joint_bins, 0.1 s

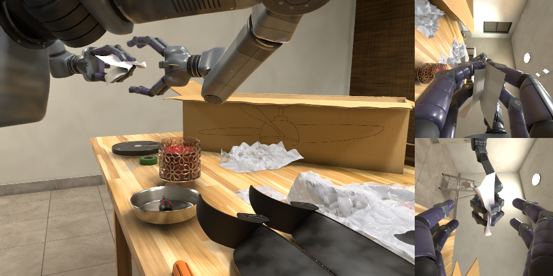R joints -32 100 8 127 14 50 57, 481 -81 319, 4 100 0, 0 0 100, 109, tips 22 -64 176, 22 64 176, -22 64 176, -22 -64 176. L joints 37 63 -35 125 146 -42 114, 525 -13 329, 3 -100 0, 0 0 100, 0, tips 22 12 175, 22 -7 174, -22 -10 174, -22 9 174. Torso joints 540. Camera -379 -660 296, 91 38 -18, 39 -92 0

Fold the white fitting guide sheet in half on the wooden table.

138 111 121 130 110 120 142 185 128 128 128 128 128 128 128 128 128 128 128 128 128 130 127 132 125 136 131 0 128 128 128 128 128 128 128 128 128 128 128 128 128
